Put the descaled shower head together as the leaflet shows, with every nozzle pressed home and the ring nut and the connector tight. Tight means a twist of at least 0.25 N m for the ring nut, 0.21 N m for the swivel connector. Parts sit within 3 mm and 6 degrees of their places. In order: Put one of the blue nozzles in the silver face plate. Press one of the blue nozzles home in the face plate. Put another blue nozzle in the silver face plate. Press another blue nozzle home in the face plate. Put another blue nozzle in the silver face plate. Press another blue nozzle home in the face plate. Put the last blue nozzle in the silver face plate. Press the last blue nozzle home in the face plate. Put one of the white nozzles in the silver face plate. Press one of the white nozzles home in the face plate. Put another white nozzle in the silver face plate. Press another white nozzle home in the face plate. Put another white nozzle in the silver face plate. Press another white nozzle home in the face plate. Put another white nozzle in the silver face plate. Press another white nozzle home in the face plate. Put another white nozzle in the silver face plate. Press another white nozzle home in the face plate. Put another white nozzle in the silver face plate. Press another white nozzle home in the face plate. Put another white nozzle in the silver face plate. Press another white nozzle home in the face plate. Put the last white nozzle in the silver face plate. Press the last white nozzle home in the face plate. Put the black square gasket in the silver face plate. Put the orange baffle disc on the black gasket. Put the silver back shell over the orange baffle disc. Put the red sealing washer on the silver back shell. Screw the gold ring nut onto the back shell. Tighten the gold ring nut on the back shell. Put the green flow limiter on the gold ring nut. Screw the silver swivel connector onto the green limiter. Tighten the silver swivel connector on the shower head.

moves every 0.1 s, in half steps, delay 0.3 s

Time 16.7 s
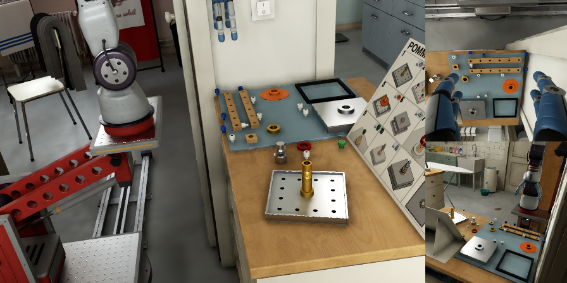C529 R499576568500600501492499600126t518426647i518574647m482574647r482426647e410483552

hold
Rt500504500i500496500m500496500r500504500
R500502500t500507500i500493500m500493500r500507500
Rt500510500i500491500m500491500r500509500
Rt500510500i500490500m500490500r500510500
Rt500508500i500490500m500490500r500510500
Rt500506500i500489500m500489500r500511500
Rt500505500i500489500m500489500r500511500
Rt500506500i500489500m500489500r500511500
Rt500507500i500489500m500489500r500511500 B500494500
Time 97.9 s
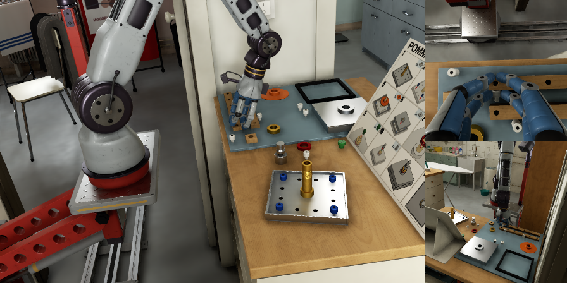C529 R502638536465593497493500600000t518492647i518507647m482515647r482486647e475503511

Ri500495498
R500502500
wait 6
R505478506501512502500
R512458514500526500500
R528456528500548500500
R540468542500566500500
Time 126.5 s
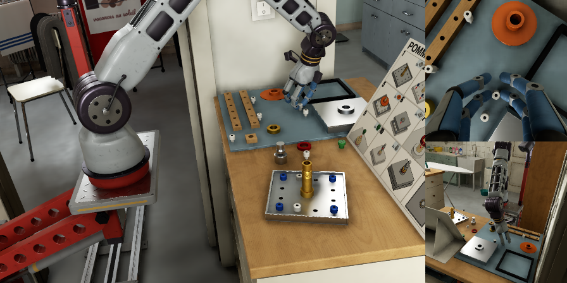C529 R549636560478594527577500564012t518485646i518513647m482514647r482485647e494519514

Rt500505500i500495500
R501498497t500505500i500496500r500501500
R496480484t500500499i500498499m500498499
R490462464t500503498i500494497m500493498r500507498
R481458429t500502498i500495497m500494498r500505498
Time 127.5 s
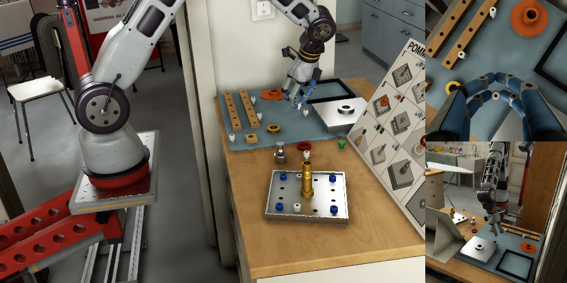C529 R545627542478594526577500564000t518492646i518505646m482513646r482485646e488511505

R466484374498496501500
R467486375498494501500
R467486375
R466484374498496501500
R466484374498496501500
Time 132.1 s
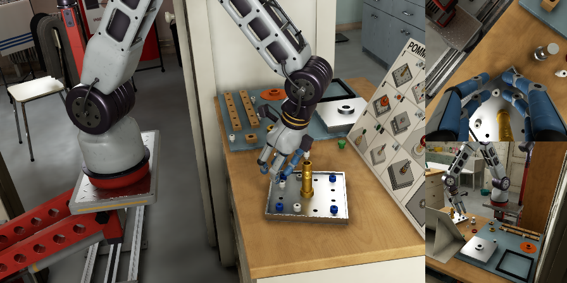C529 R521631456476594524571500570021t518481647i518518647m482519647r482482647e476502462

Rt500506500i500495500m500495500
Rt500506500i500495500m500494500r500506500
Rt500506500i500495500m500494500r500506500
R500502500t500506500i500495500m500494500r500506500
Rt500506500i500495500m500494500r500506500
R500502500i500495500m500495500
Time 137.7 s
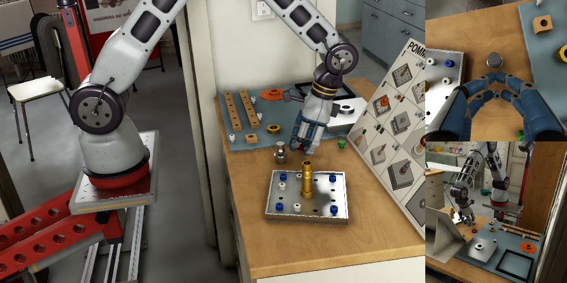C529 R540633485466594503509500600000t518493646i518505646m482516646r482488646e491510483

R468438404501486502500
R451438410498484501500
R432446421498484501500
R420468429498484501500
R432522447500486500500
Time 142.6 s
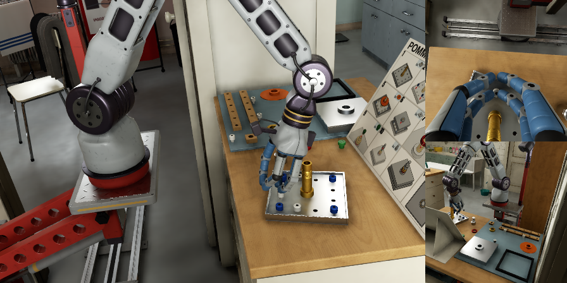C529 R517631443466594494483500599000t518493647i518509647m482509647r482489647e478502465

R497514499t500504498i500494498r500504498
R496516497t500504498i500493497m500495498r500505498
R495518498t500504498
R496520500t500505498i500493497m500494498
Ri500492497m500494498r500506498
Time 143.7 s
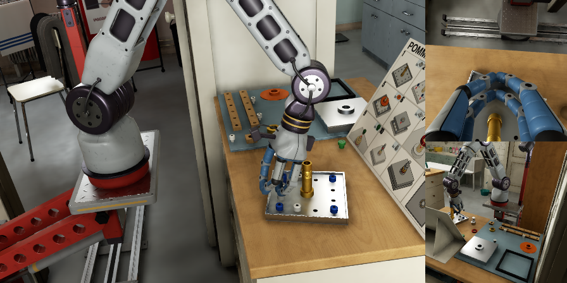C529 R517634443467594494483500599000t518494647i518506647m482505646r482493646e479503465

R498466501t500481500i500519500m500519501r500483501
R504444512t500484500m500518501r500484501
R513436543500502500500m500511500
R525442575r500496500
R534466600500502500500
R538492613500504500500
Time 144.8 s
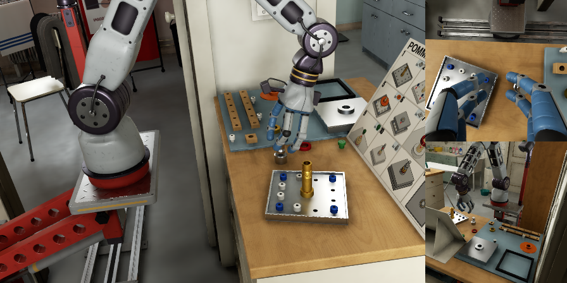C529 R527621473466594494485501599035t518475646i518526647m482525647r482475647e476499479

R541512618500506500500
R541512618
R540512621502504499500
R540514621
R540512617502504499500
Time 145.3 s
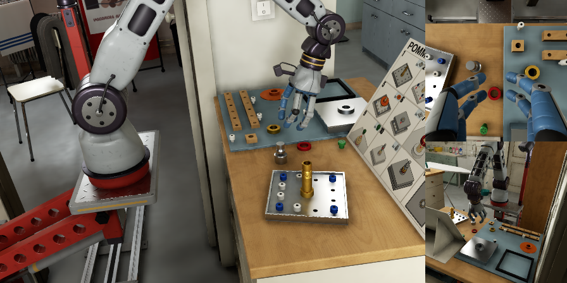C529 R537624506466594496489501599033t518475646i518525647m482526647r482475647e485506493

R537514605
R531514590
R523516567
R515516546
R508510523
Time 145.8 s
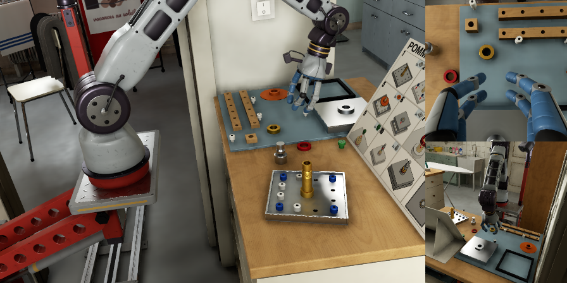C529 R547627537466594497492501600033t518475646i518525647m482526647r482475647e493517509

R504504507
R500500500
hold
hold
hold
hold
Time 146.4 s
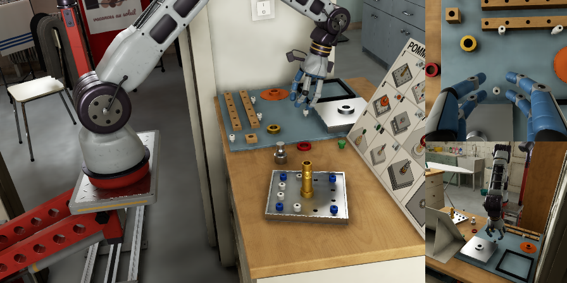C529 R550630545466594497492500600033t518475646i518525647m482526647r482475647e497523515

R498516501t500503500i500496500m500497500r500504500
R498532501t500504500i500494500m500495500r500505500
R498532501t500504500i500494500m500495500r500505500
R498520501t500504500i500494500m500495500r500505500
R500510500t500504500i500494500m500495500r500505500
Rt500504500i500494500m500495500r500505500
Rt500504501i500494500m500495500r500505500
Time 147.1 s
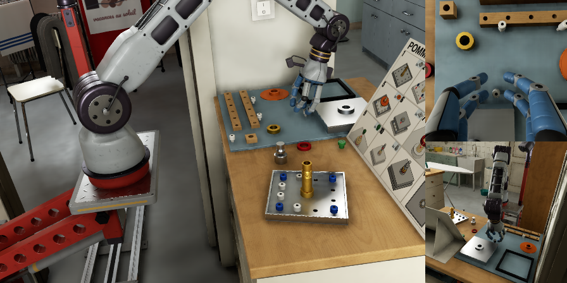C529 R550634545466594497492500600025t518479646i518520647m482522647r482479647e498525516

Rt500504501i500494500m500495500r500505500
Rt500505500i500494500m500495500r500506500
Rt500506500i500494500m500499500r500501500
Rt500506499i500494499m500500499
Rt500505500m500500499r500500499
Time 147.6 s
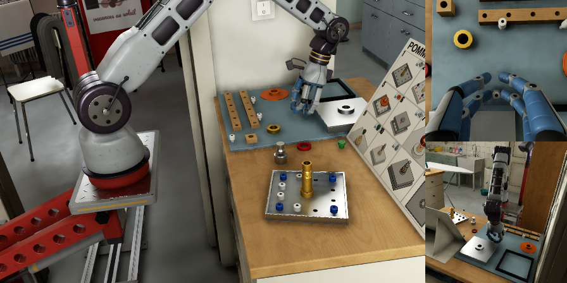C529 R550636545466594497492500600010t518485647i518511647m482515647r482485647e499525516

Rt500501500i500498499m500497499r500504499
R501496497t500503498i500494497m500492498r500509497
R501480481t500503498m500493498r500508497
R505464457500502500500
R509468418500508500500i500495498
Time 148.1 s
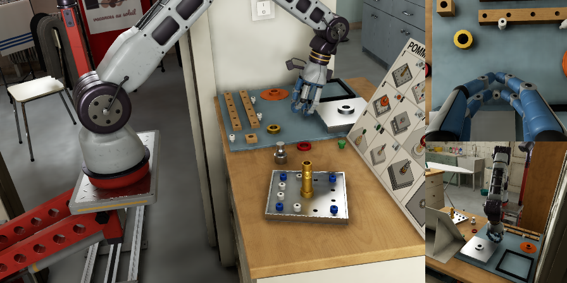C529 R550636545466594497492500600000t518492647i518506647m482515647r482486647e499525516

R512484385500514500500r500506498
R514492366500520500500
R514498362500524500500
R514500362500528500500
R514500362498530501500
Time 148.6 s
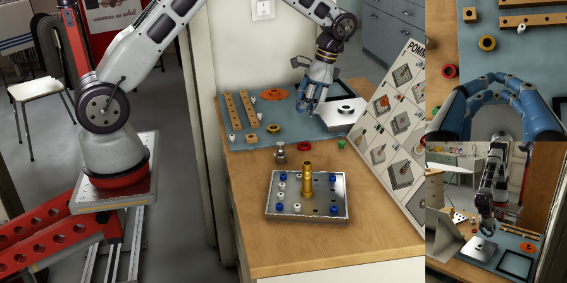C529 R552630529466594499497500600000t518492646i518505646m482515647r482487647e497520506

R514500362498530501500
R517500363500530500500
R514500362500528500500
R508500363498528501500t500502499i500496498
R492500364497526499500
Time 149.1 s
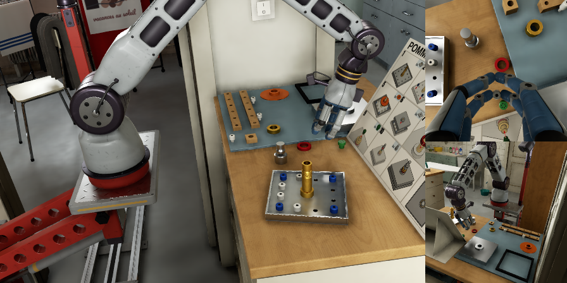C529 R556629492467594508523500597000t518492646i518505646m482515647r482487647e499518485

R476500368499522498500
R460500383500516500500
R452504403498510501500
R458512432
R472518456
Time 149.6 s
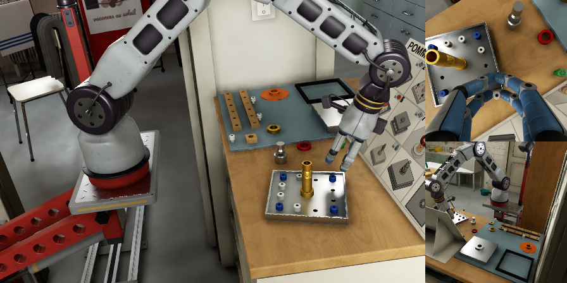C529 R556629456470594516546499589000t518492646i518505646m482515647r482487647e498519464

R486514478500500500500
hold
hold
hold
hold
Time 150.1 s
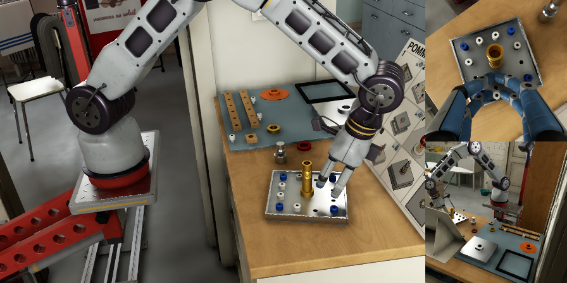C529 R547632439471594518550499586000t518492646i518505646m482515647r482487647e494518455

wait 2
R496506505
R490512507
R492512506
R496510502t500502499
R500510500
R500510500
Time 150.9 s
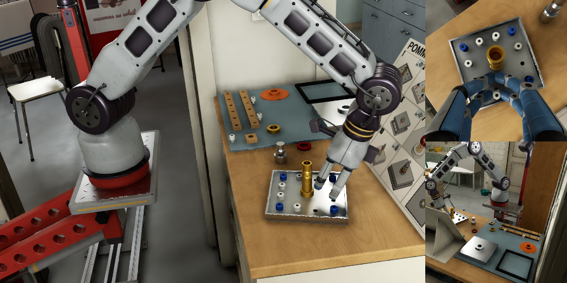C529 R546633439471594518550500586000t518492646i518505646m482515647r482487647e494518455

R500508500
R500506500
hold
hold
hold
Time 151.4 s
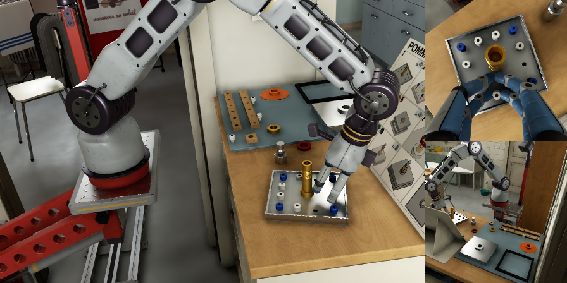C529 R546636440471594517550500586000t518491646i518504646m482514647r482487647e494519455

R500504500t500501499i500498499m500495498r500505498
Rt500496500i500505500m500498499r500501499
R500504500t500491500i500512501m500503500r500496500
R500502500t500490501i500514501m500504500r500495500
R500494500m500504500r500495500
R500484500m500502500r500497500
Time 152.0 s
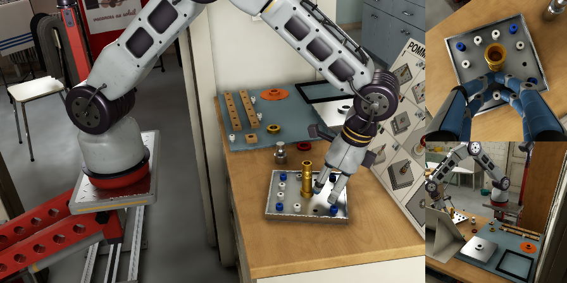C529 R546636440471594517550500586000t518490646i518505646m482514646r482487647e494519455

R501474502t500500499i500501500r500499500
R501472502t500501500
R500482500
R500494500
hold
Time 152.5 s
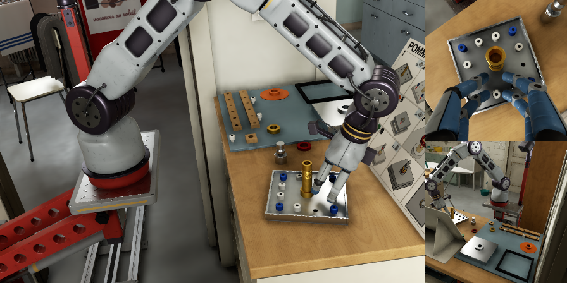C529 R546633440471594517550500586022t518481647i518519647m482518646r482481647e493518455

hold
R498500501498500501500t500504500i500496500m500497500r500504500
Rt500506500i500494500m500495500r500505500
R498500501t500506500r500505500
R500502500t500506500i500494500m500495500r500505500
Rt500506500i500494500m500495500r500505500
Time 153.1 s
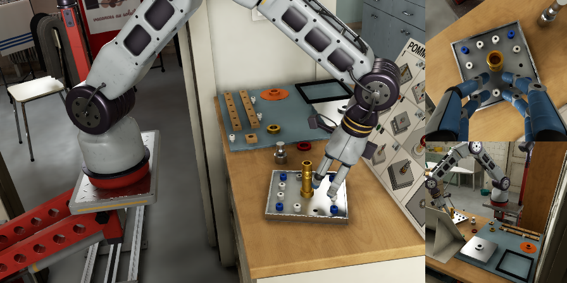C529 R546631440471594517551500586019t518483647i518518647m482518646r482482647e492517456

Rt500506500i500494500m500495500r500505500
Rt500505500i500494500m500495500r500505500
R500502500m500495500r500505500
R500506500i500496499m500495500r500505500
R500510500t500505498i500493497m500496498r500505498
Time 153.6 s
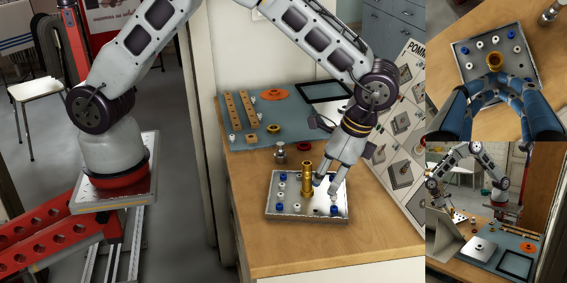C529 R546631440470594517550500586000t518493647i518509647m482511647r482490647e493517456

R498514501i500492497m500496498
R498518501r500504498
R498520501t500505498i500492497m500495498r500505498
R496520502
hold
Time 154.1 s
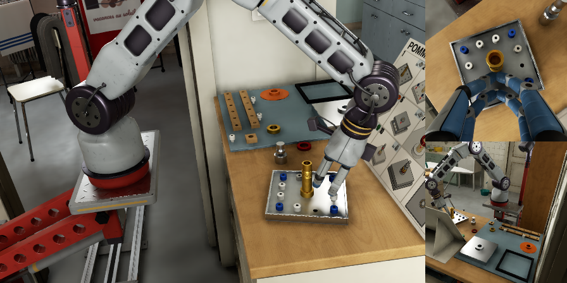C529 R546633440471594517551501586000t518495647i518507648m482507646r482494646e493517456

R499516503r500505499
Rt500504498i500493497
hold
R498514501i500494497m500496499
R498506501t500498499i500500498m500502500r500499500
R500496504t500487499i500512499m500512501r500489501
R515486519t500481500i500519500m500518501r500482501
R534478539t500483500m500516501r500483501
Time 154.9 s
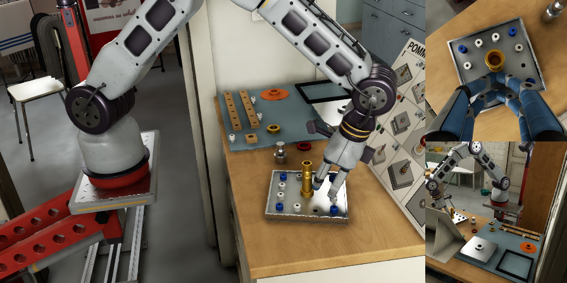C529 R545634440471594516551501586000t518494647i518506647m482506646r482494646e493518456

R556482561500492500500t500491500
R571488580500484500500
R570492596501478502500r500499500
R554490605501474502500t500501500
R507488605502470499500i500499500
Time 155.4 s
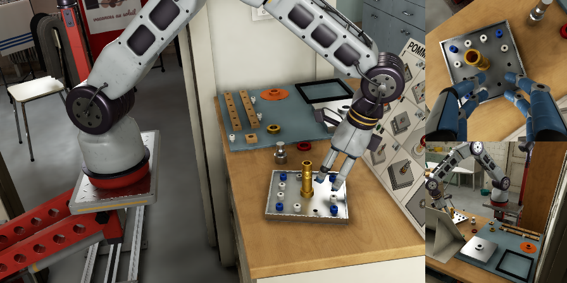C529 R552630448470594516548501587034t518474647i518524647m482524647r482476647e496519460

R457482599502466499500
R417478584502464499500
R400480572500462500500
R392478565500462500500
R394480564501462502500
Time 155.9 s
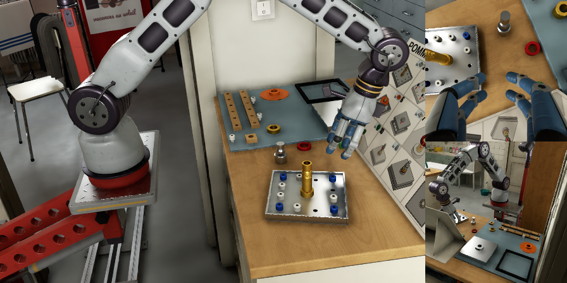C529 R558627474467594508525500597034t518475647i518525647m482525647r482475647e499519476

R393480563501462502500
R394480564501464502500
R392480565501466502500
R394482564501468502500
R394486564500472500500
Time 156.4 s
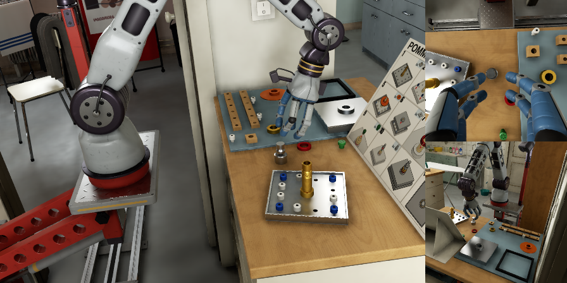C529 R530622492466594496489501599034t518475647i518525647m482525647r482475647e480502488

R397496562500476500500
R417522552501484502500
R441546538501492502500
R468556521
R486548507
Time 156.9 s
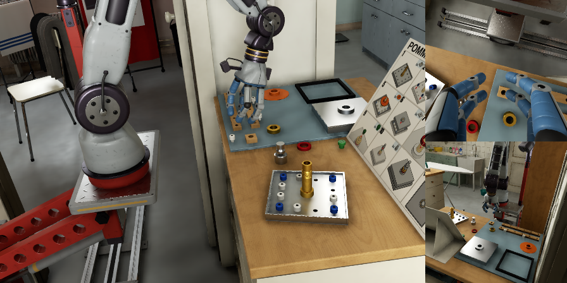C529 R501618509469594486462501592034t518475647i518525647m482525647r482475647e459491496

R498528501
R500508500
hold
hold
hold
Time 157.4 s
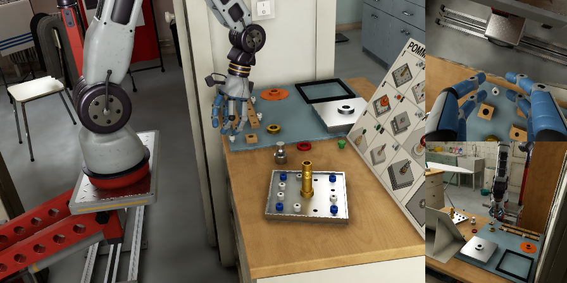C529 R492630514469594485458501591034t518475647i518525647m482525647r482475647e462494502

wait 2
R502516499t500504500i500495500m500496500r500504500
R501530497503498501500t500505500i500494500m500494500r500506500
R501530497t500505500i500494500r500506500
R499520498500500500500t500505500i500494500m500494500r500506500
Rt500505500i500494500m500494500r500506500
R500504500t500505500i500494500m500494500r500506500
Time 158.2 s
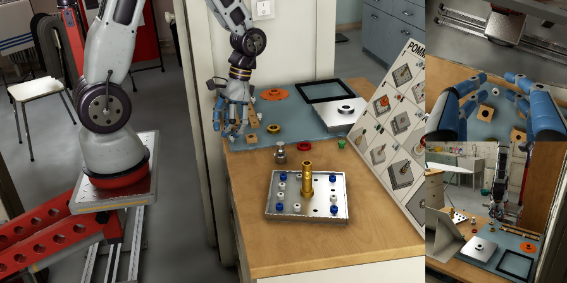C529 R493633514469594486458500591027t518478647i518521647m482522647r482478647e465495502

Rt500505500i500494500m500494500r500506500
Rt500505500i500494500m500494500r500506500
Rt500505500i500494499m500499499r500501499
Rt500505500i500493499
Rt500505500
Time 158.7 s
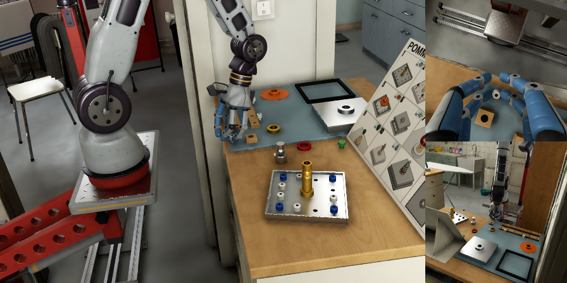C529 R493636514469594486458500591011t518486647i518513647m482515647r482485647e467496503

Rt500505500
Rt500502498i500497498m500495498r500506498
R501496497t500502498i500495497m500493498r500507498
R507480483500498500500m500494498
R516466462500494500500
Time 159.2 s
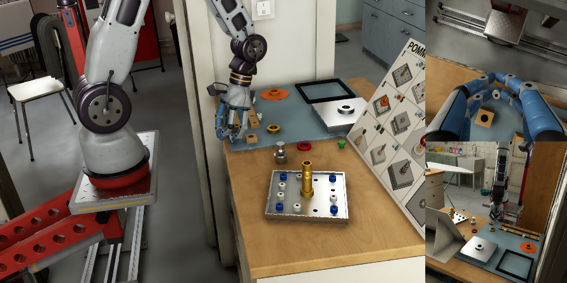C529 R493636514469594486458500591000t518493647i518506647m482515647r482485647e467496503

R530470428500486500500
R543482396500478500500
R554492382500470500500
R563498382500462500500
R575502389498458501500
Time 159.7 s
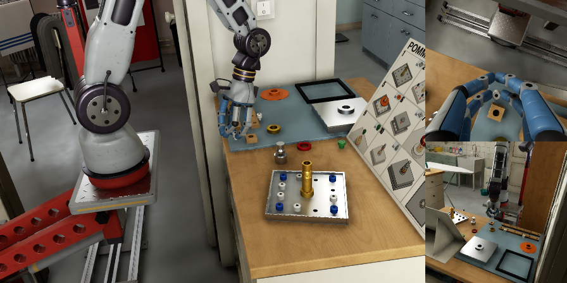C529 R496630505470594484453500589000t518492646i518505646m482514646r482486647e464494498

R589502397497458499500
R604502410497460499500
R610502420497464499500
R605504434499472498500
R593506445499480498500
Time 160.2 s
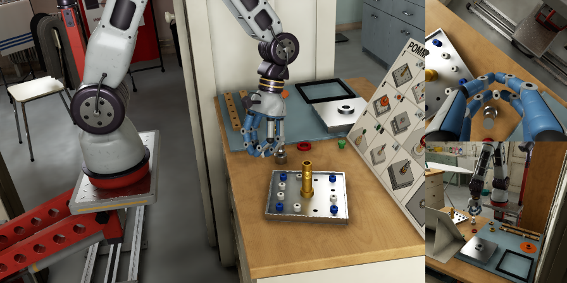C529 R515629475476594476427499569000t518492646i518505646m482514646r482486647e471497486

R570514461499488498500
R546518476
R523514488
hold
hold
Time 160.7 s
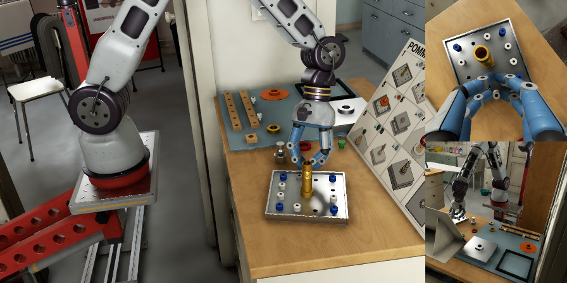C529 R540631458482594471414499551000t518492646i518505646m482514646r482486647e485505480

hold
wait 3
R496504493
R491508487
R493510490t500502499i500497499
R498510496
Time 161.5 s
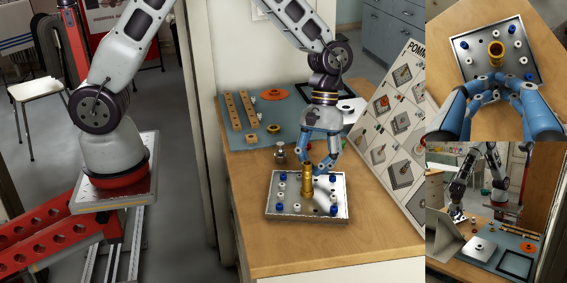C529 R543633457483594471414500550000t518492646i518505646m482514646r482486647e487507479

R500510500
R500508500
R500508500i500496498
hold
R500504500
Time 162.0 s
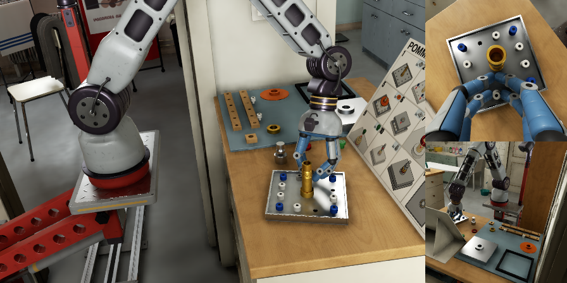C529 R542635455483594471414500550000t518492646i518505646m482514646r482486647e488508478

hold
hold
hold
R500504500t500501499i500498499m500495499r500505498
Rt500497500i500504500m500499499r500501499
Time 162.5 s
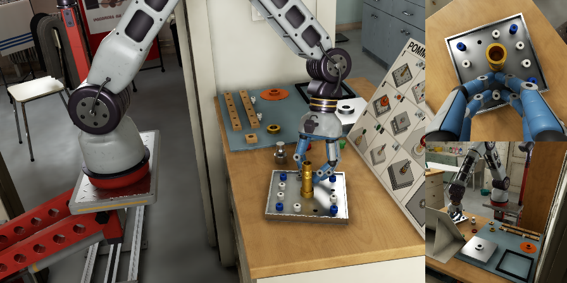C529 R542636455483594471414500550000t518492646i518505646m482514646r482486647e488508478

Rt500492500i500511501m500503500r500497500
Rt500490501i500513501m500504500r500495500
R500494500m500504501
R500484500
R500476500t500499500m500501500
